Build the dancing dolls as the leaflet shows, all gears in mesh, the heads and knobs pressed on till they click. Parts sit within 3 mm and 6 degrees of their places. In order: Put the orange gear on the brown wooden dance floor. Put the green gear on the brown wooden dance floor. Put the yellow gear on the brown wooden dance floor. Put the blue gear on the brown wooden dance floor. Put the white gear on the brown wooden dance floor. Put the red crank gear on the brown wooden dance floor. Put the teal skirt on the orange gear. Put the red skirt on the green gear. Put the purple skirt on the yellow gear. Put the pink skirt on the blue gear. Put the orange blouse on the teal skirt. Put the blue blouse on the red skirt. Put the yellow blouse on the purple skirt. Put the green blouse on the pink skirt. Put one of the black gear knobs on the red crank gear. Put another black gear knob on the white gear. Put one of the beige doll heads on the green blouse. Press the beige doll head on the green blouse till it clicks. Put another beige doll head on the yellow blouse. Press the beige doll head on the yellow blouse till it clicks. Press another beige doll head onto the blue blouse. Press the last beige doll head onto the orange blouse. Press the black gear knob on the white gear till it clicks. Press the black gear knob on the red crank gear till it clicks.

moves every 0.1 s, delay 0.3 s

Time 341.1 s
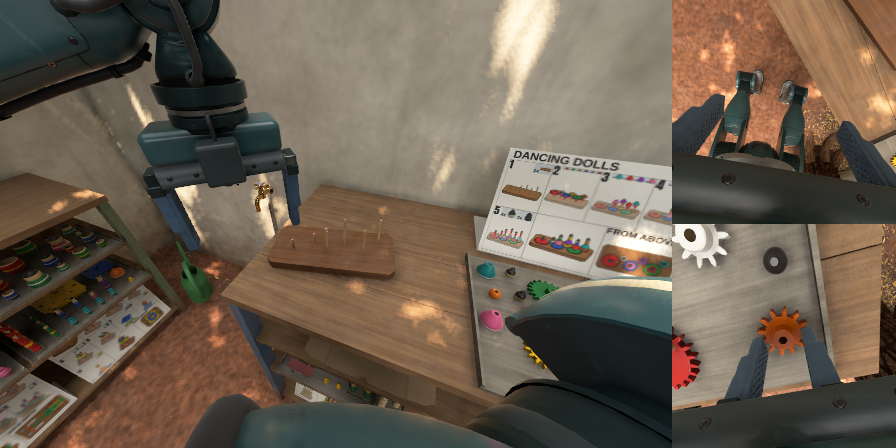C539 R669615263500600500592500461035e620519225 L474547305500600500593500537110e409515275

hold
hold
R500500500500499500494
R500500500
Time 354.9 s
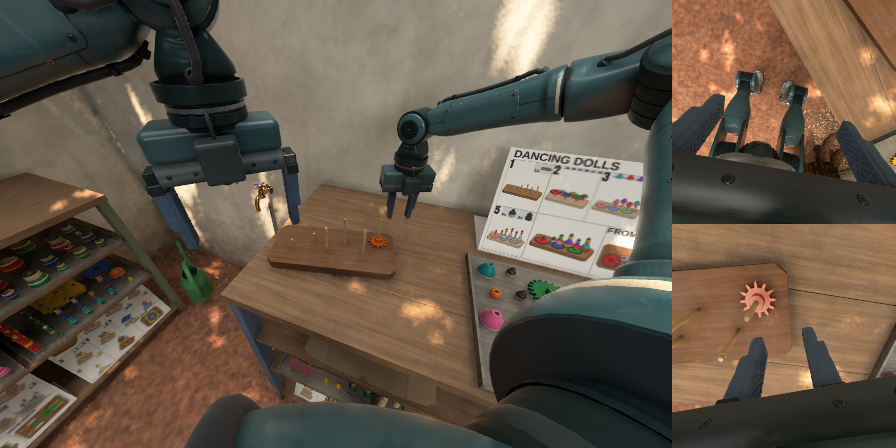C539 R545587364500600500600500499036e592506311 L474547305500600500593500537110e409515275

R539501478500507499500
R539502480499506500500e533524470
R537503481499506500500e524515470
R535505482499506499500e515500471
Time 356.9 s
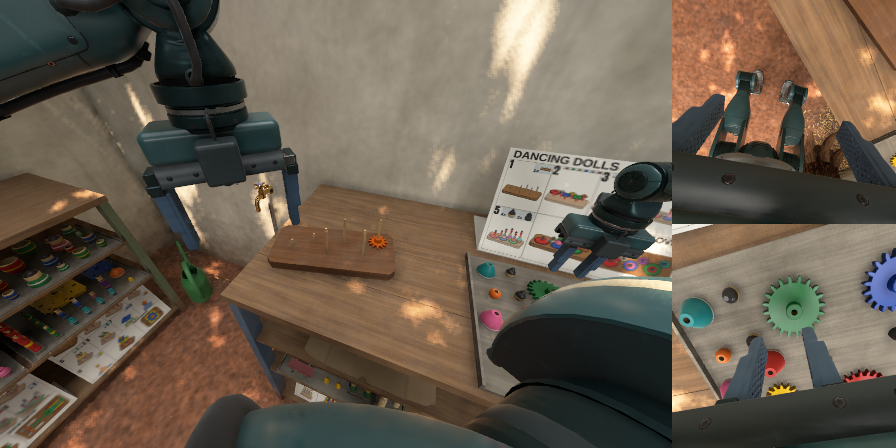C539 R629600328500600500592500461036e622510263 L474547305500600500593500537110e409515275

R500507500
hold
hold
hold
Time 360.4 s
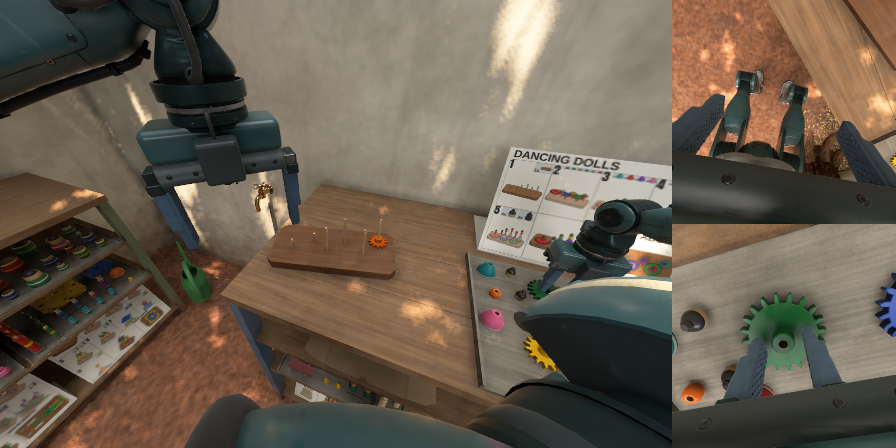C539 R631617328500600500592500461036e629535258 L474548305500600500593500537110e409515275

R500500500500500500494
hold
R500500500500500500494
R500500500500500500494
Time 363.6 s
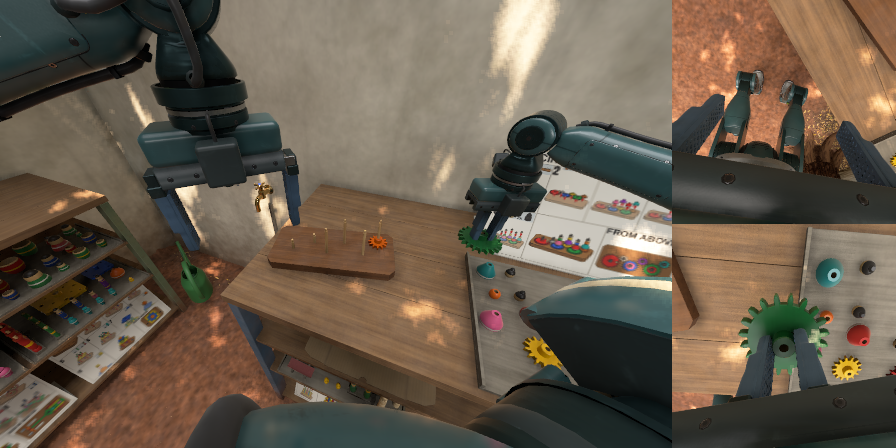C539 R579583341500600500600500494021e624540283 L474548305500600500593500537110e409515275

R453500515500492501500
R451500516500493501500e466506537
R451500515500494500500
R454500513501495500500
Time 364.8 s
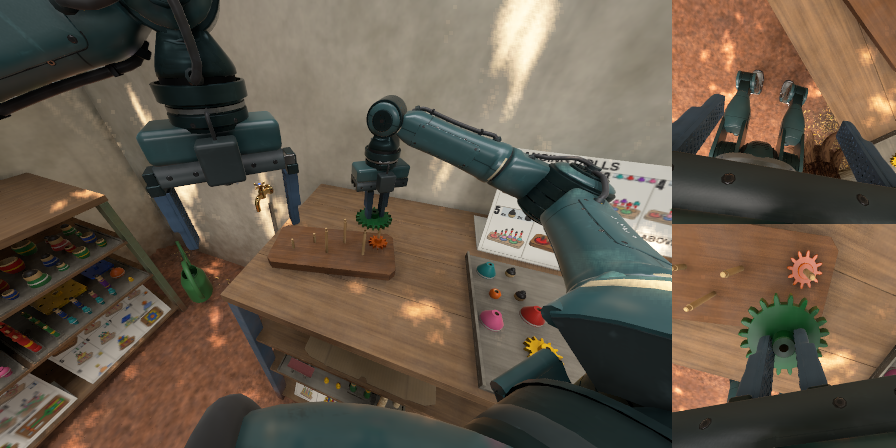C539 R524582359500600499598500520021e587547324 L474547305500600500593500537110e409515275

R500511500
R500509500
R500506500
hold
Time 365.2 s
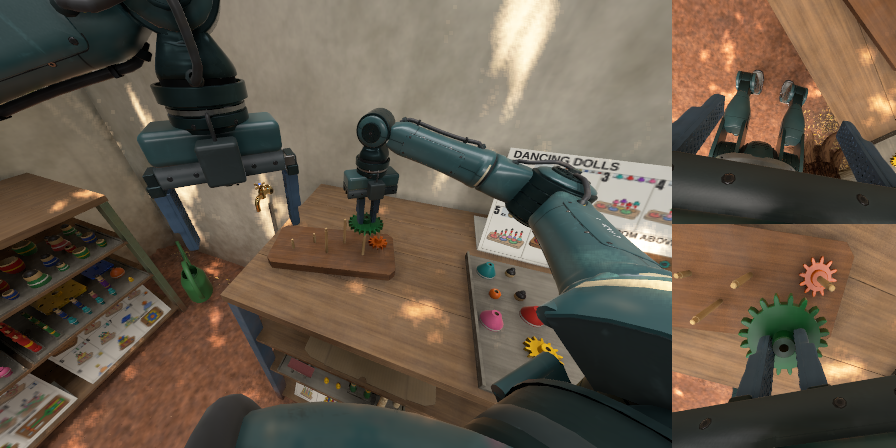C539 R522587360500600499598500520021e586549324 L474547305500600500593500537110e409515275

hold
R500500500
hold
hold
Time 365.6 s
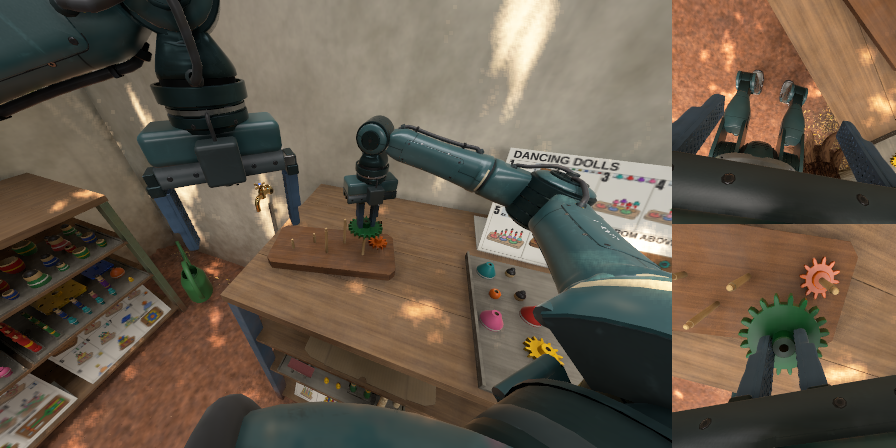C539 R522590360500600500598500520021e586550324 L474547305500600500593500537110e409515275

R500501500
R500502500
R500503500
R500504500
R500504500
R500503500
R500503500
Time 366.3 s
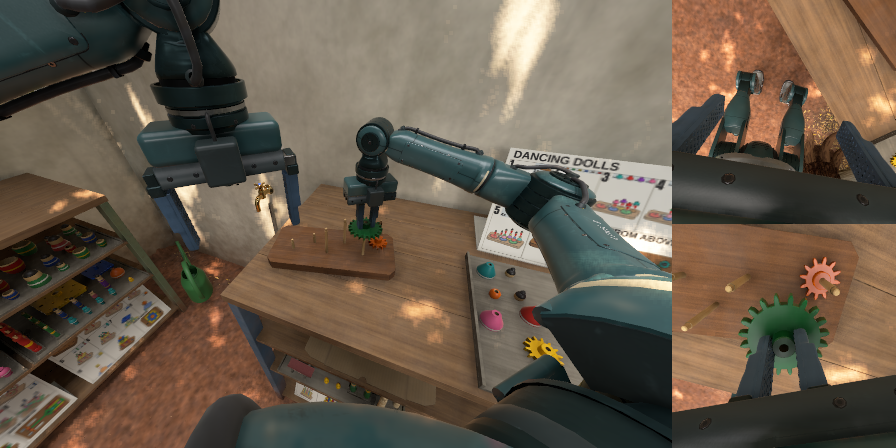C539 R522591360500600500598500520021e586550324 L474547305500600500593500537110e409515275

R500504500
R500504500
R500504500
R500504500
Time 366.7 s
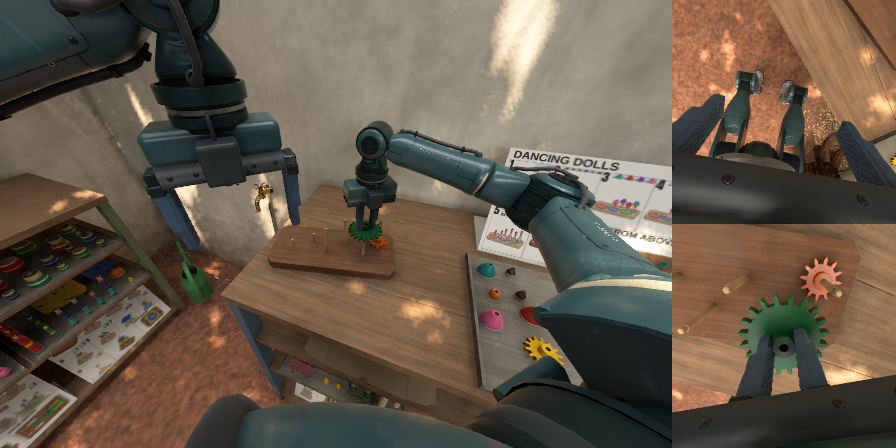C539 R522593360500600499598500520021e586551324 L474547305500600500593500537110e409515275

R500504500
hold
hold
hold
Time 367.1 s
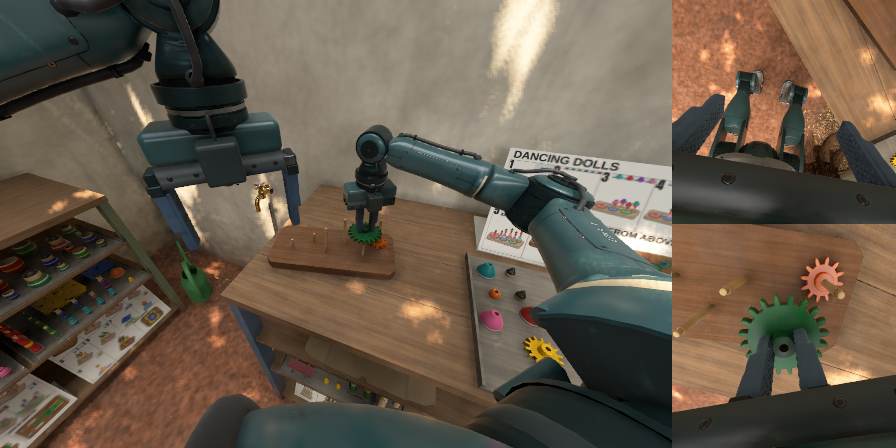C539 R522594360500600499598500520021e586552324 L474547305500600500593500537110e409515275

R500502500
R500505500
R500510500
R500514499
R500515499e501502499
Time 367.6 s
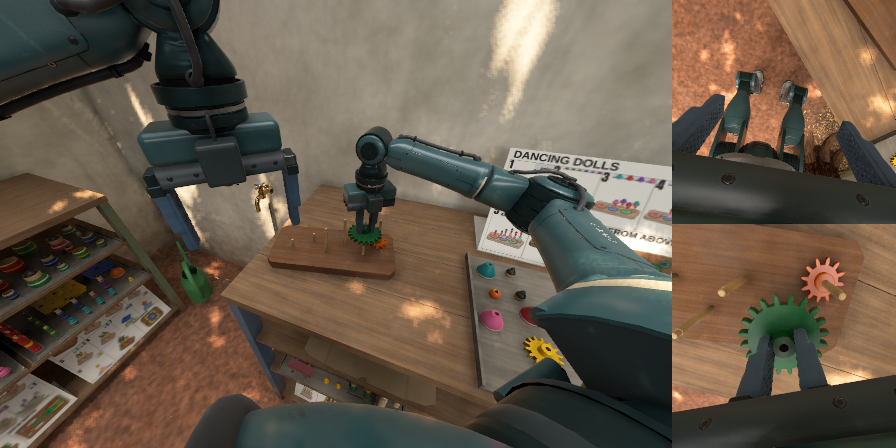C539 R522595360500600500598500520021e587552324 L474547305500600500593500537110e409515275

R500515499
R500514500
R500514500
R500514500
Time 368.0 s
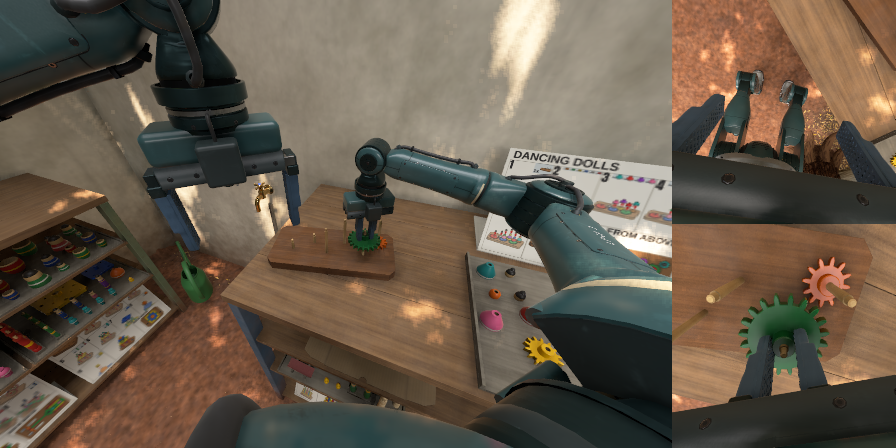C539 R522602360500600500598500520021e587554323 L474548305500600500593500537110e409515275

R500514500
R500511500
R500508500
R499505500
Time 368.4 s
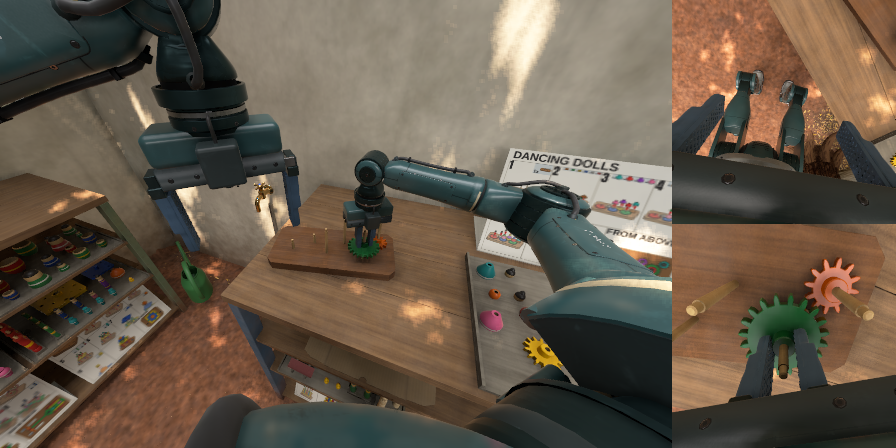C539 R522607360500600499598500520021e587556323 L474548305500600500593500537110e409515275

R499505499
R500505500
R500505500500500500500
R500504500
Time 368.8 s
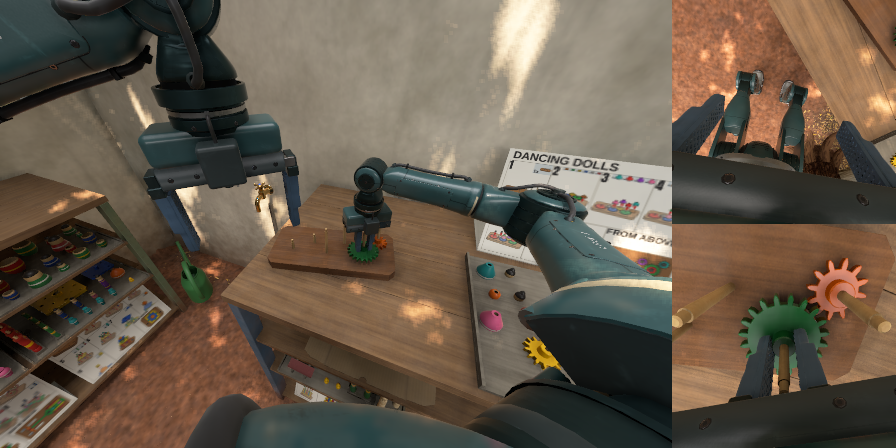C539 R522611360500600500598500520021e587557322 L474548305500600500593500537110e409515275

R500503500
hold
hold
hold
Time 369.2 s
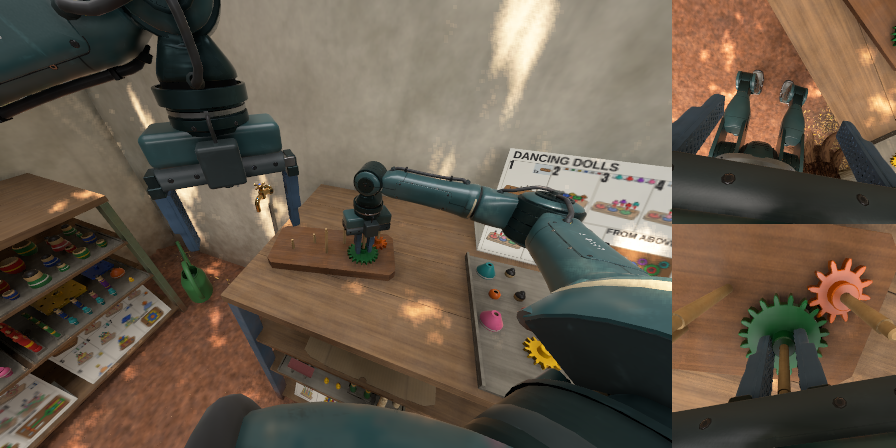C539 R522613360500600500598500520021e587558322 L474548305500600500593500537110e409515275

R500500500500500500515
hold
hold
hold
hold
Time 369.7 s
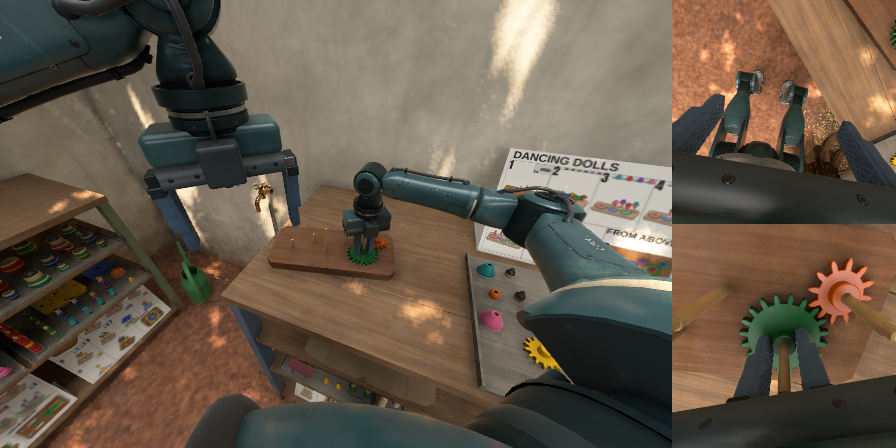C539 R522613360500600500598500520028e587558322 L474548305500600500593500537110e409515275

hold
R501496500
R501492500
R501485500500501500500
R500479500500502500500
R500473500500502500500
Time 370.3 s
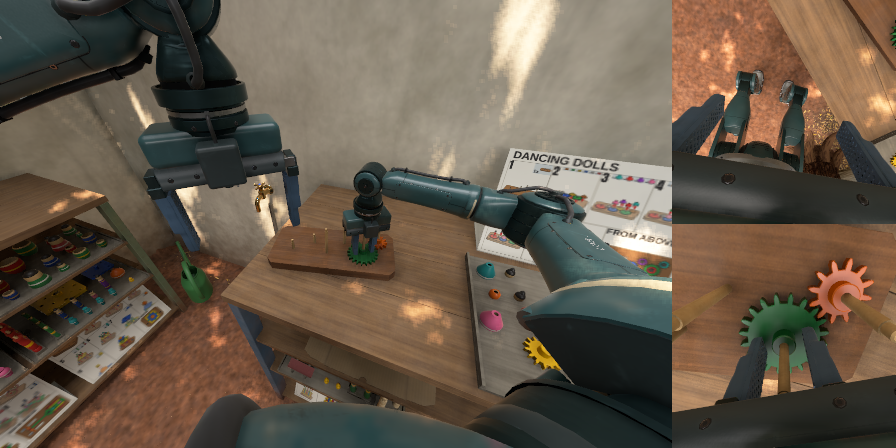C539 R522612360500600500598500520036e587557322 L474548305500600500593500537110e409515275

R500469501500503500500
R501467500500503500500
R501468499500503500500e499485503
R503473498500503500500
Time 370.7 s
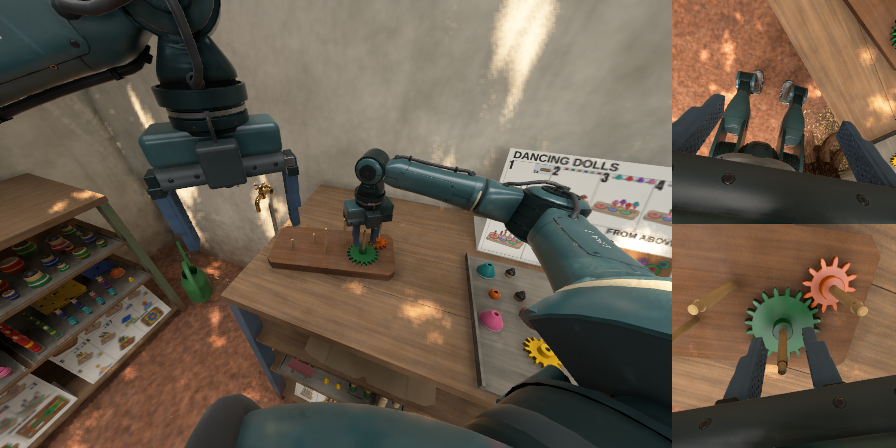C539 R522604360500600500598500518036e587555323 L474548305500600500593500537110e409515275

R507481496500503500500
R514490492499503500500
R522496488499503500500
R530499484500504500500
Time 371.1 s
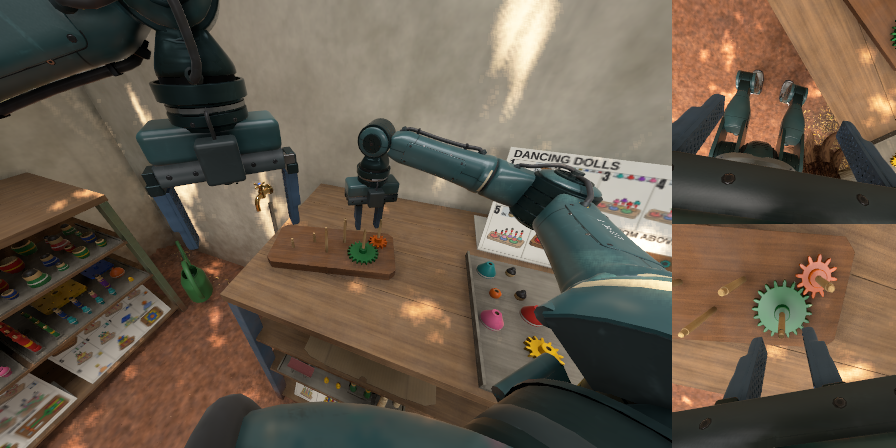C539 R523588359500600500599500513036e588548323 L474547305500600500593500538110e409515275

R537500480500505499500
R541500477500506499500
R542501477500507500500
R543500476499507500500
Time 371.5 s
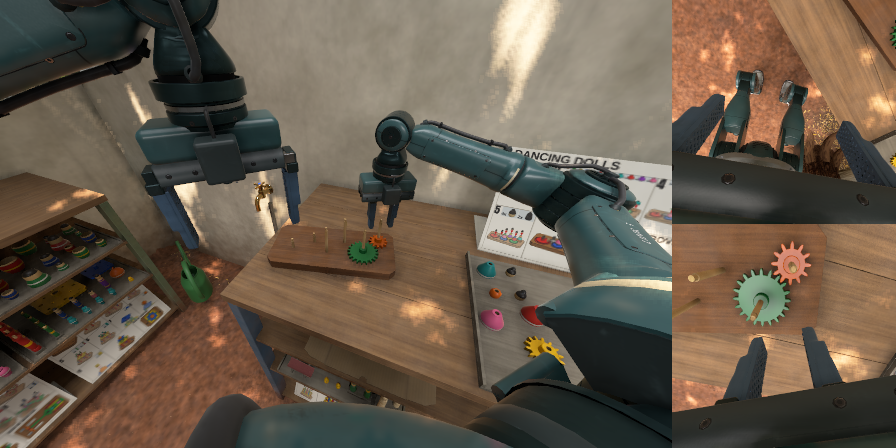C539 R531587354500600500600500508036e596548319 L474547305500600500593500537110e409515275

R543499474499508500500
R543500474500508500500
R542502474500507500500
R541503473499507500500
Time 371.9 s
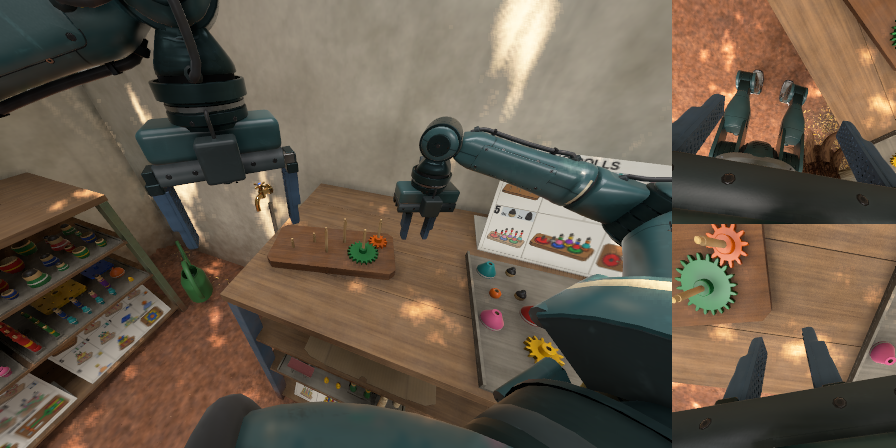C539 R552587343500600500600500497036e615545300 L474547305500600500593500537110e409515275

R539503471499507500500
R537505469500507500500
R536507466500507500500
R536509465499506500500e507488442
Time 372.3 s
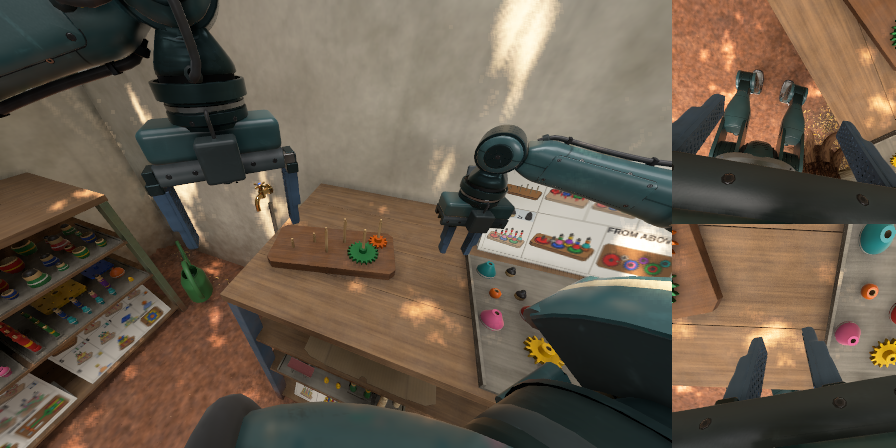C539 R567587332500600500599500488036e624540284 L474547305500600500593500537110e409515275

R535510466499506500500
R535511465500505500500
R534511464500505499500e493491442
R532511467500504499500
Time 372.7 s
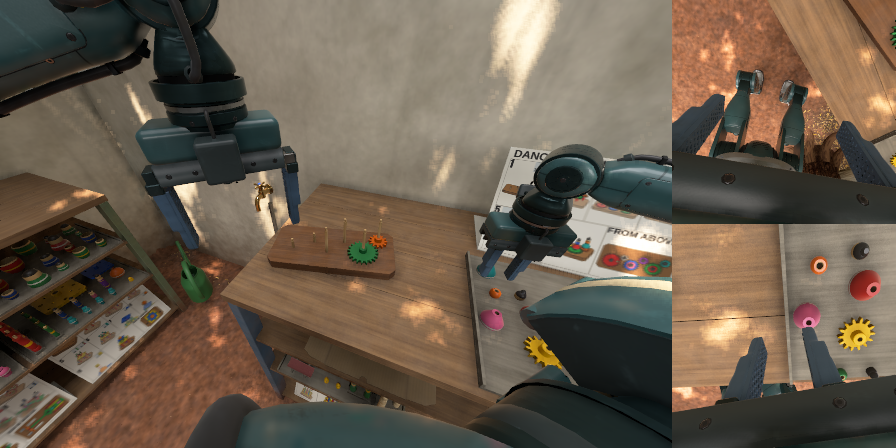C539 R585591316499600500597501477036e629533252 L474547305500600500593500537110e409515275

R528513472500503500500
R520519478
R513524484e494502484
R507527490
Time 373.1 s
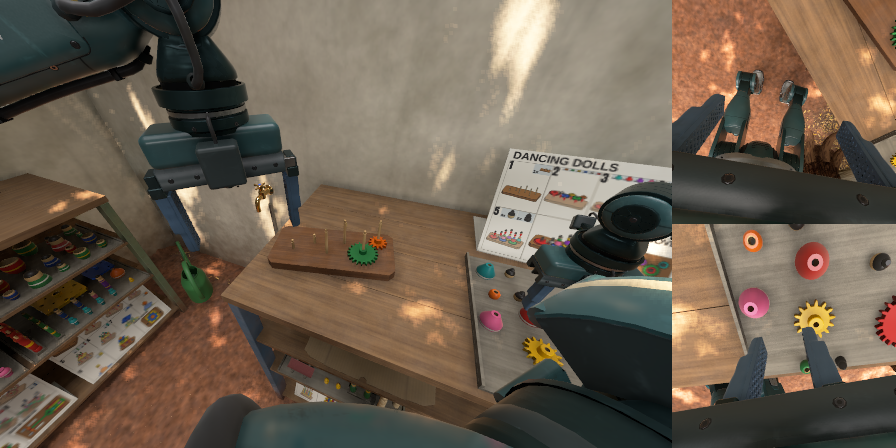C539 R597596303500600500596500471036e626531234 L474548305500600500593500537110e409515275

R503526496
R500522499
R500517501
R500514500
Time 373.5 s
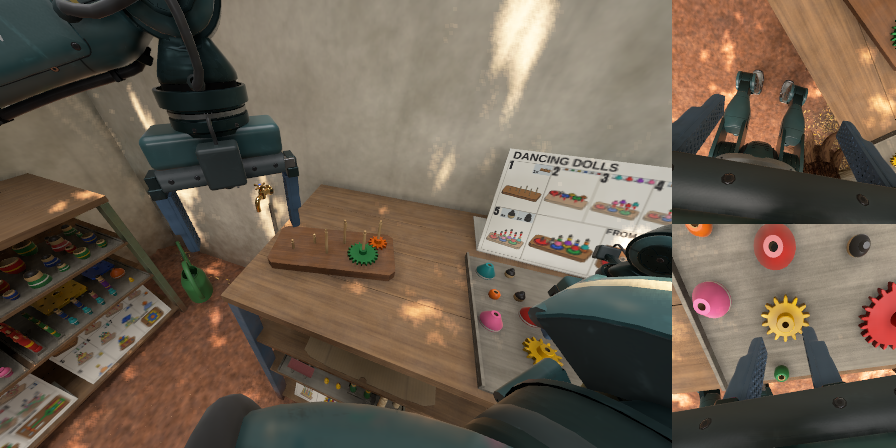C539 R603606295500600500595501469036e623531225 L474548305500600500593500537110e409515275

R500513499e501505504
R500510499
R500507500
hold
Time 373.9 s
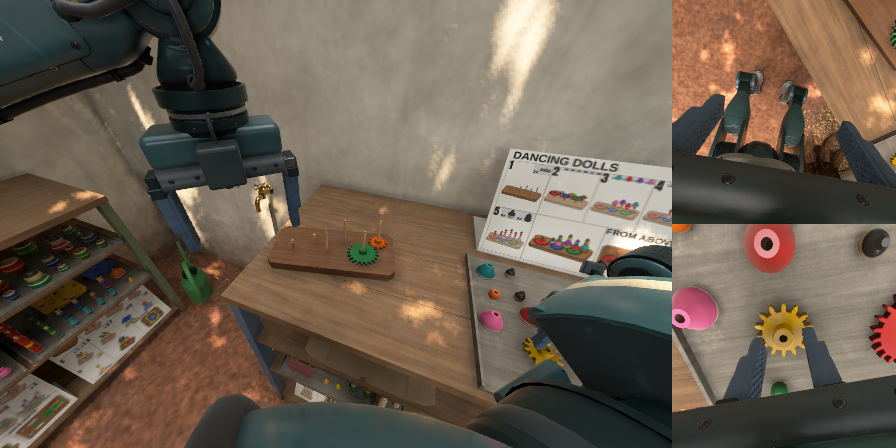C539 R603614295500600500595500469036e624531228 L474548305500600500593500537110e409515275

hold
hold
R500500500500500500494
hold
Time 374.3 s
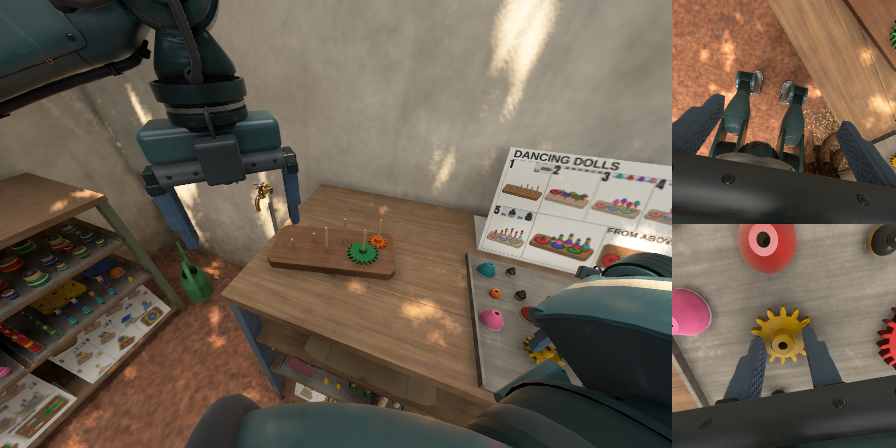C539 R603617295500600500595500469036e625532229 L474547305500600500593500537110e409515275

R500500500500500500494
R500500500500500500494
R500500500500500500494
R500500500500500500494
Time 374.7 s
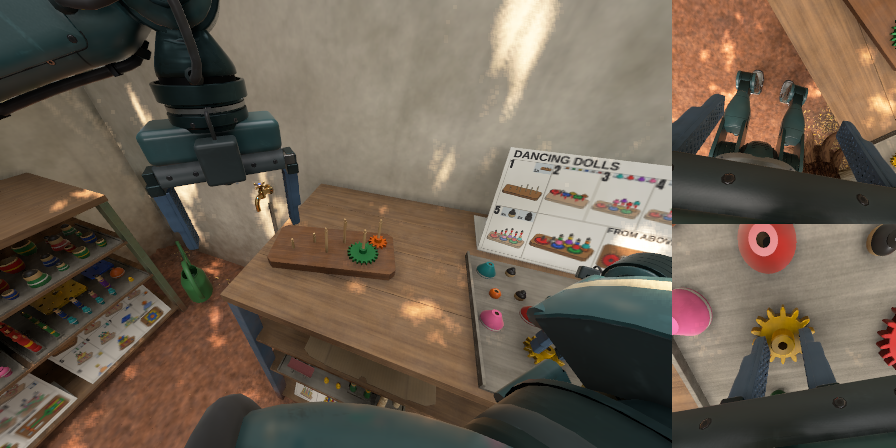C539 R603617295500600500595500469027e625532229 L474547305500600500593500537110e409515275

R500500500500500500494
hold
R500500500500500500494
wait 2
R500497500
R500493500
R499486500499499500500
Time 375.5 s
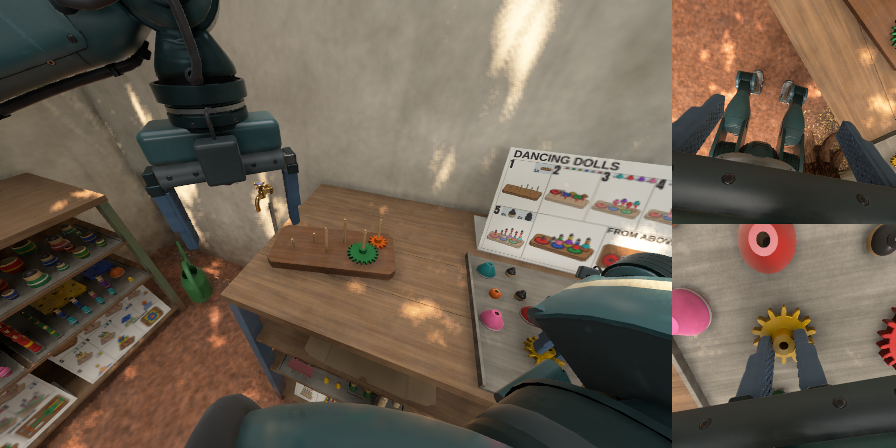C539 R603617295500600500595500469021e625532229 L474547305500600500593500537110e409515275

R498480500
R495473503500499500500e498498495
R492469508
R487469517500498500500
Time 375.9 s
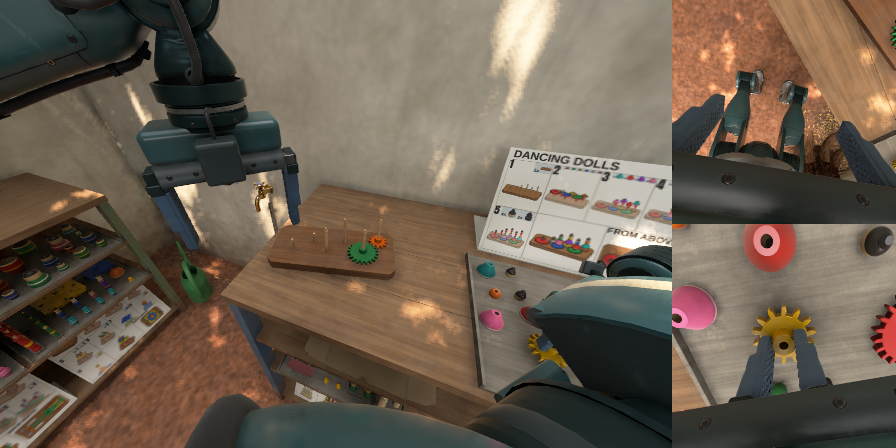C539 R603612295500600500595500470021e624531228 L474547305500600500593500537110e409515275

R483471525
R479474532500498500500e511506540
R477477536500497500500
R475478538500497500500
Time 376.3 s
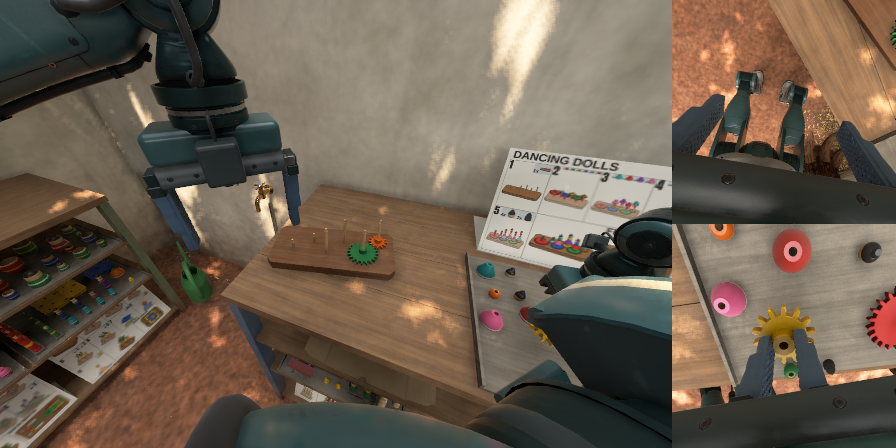C539 R598598302500600500596500472021e626530233 L474548305500600500593500537110e409515275

R472478537500498500500
R470479536500497500500
R469481534500497500500
R467484533500497501500
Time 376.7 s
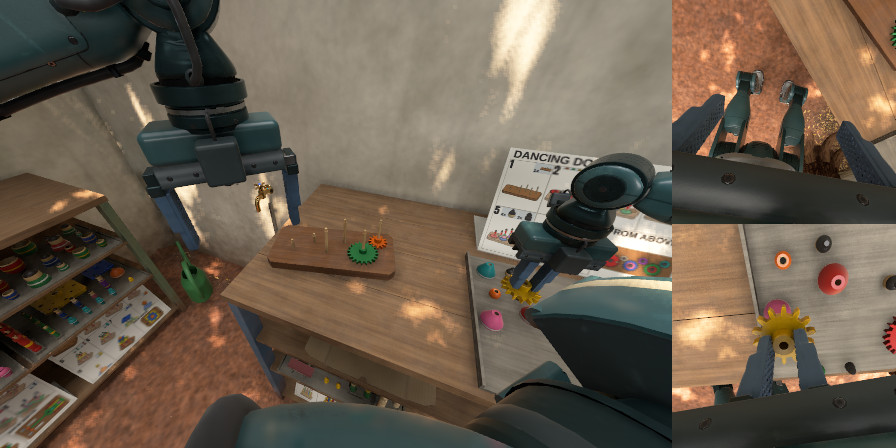C539 R589589315500600500597500476021e629532249 L474547305500600500593500537110e409515275

R465488532501497500500
R462492531501497500500
R460494529500497500500
R458496528500497500500
